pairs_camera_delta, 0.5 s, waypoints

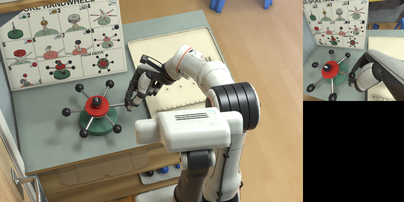R -73 3 1600, -52 76 38, -18 -54 83, 11, tips 20 45 176, 21 90 178, 9 64 89, -14 61 80, -31 59 73. Base. Camera 2333, 3 -54 -84

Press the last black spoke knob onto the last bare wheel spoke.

position x=+6 y=+0 z=+1 rotation rx=+0.0 ry=+0.0 rz=+0.1 grip=-11 thumb thumb_x=+3 thumb_y=+5 thumb_z=-1 index index_x=+1 index_y=-5 index_z=-1 middle middle_x=+0 middle_y=+0 middle_z=+1 ring ring_x=-1 ring_y=+0 ring_z=+1 little little_x=+1 little_y=+0 little_z=+1 | base forward=+0 left=+0 turn_left=+0.0
